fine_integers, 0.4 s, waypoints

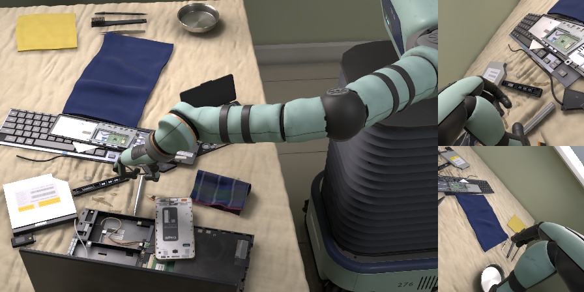R 468 -145 291, 0 0 -100, 100 0 0, 81, tips 13 -10 103, 18 89 104, 3 90 105. L 746 315 47, -1 0 -100, -98 18 1, 16, tips 14 -18 90, 14 -57 92, 5 -37 62. Camera 725 1306 1171, -10 -69 -72, -99 11 3
46768,-14466,29101,-22205,-22219,37,8060,1259,-1033,10330,1784,8897,10429,338,8961,10529,74616,31456,4667,20051,-24089,-56,1592,1380,-1835,9020,1422,-5692,9154,533,-3680,6237

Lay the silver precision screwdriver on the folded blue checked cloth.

46705,-14463,29128,-22203,-22218,24,8060,1258,-1031,10331,1784,8896,10429,337,8961,10529,74790,31384,4342,20119,-24117,-3,1224,1430,-1957,9023,1431,-5547,9137,533,-3580,6237
